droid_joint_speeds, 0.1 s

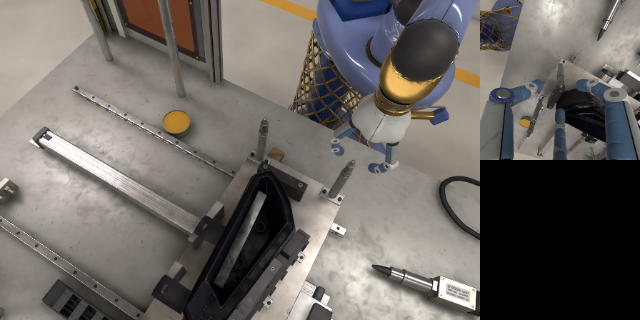R joints 31 26 -17 74 7 82 -1, 433 -334 1090, 0 0 -100, 70 -72 0, 59, tips 0 -38 147, 33 18 147, -32 19 146. Torso joints 505. Camera 696 -648 1669, -45 14 -88, 25 97 2

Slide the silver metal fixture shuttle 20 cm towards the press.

[-0.03, 0.02, -0.05, 0.07, 0.03, -0.08, 0.25, 0.58, 0.000, 0.000, 0.000, 0.000, 0.000, 0.000, 0.000, 0.000, 0.000, 0.000]
